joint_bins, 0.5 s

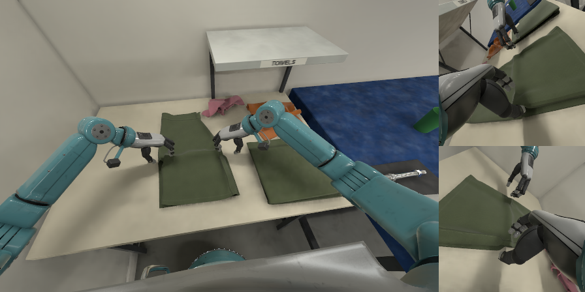R joints 45 29 -42 97 64 -71 -26, 494 -91 71, 1 5 -100, 38 92 5, 49, tips 15 15 124, 21 79 125, 4 79 125. L joints 42 37 -38 97 70 -70 -31, 496 157 71, 0 -4 -100, -41 91 -4, 50, tips 15 -15 124, 21 -79 125, 4 -79 125. Torso joints 308. Base. Head -8 52. Camera 142 -10 556, 61 -8 -79, -14 -99 0

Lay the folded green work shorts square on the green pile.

152 107 122 65 168 117 40 132 128 128 128 128 128 128 128 128 128 150 116 128 64 171 107 34 132 128 128 128 128 128 128 128 128 128 128 128 128 128 128 128
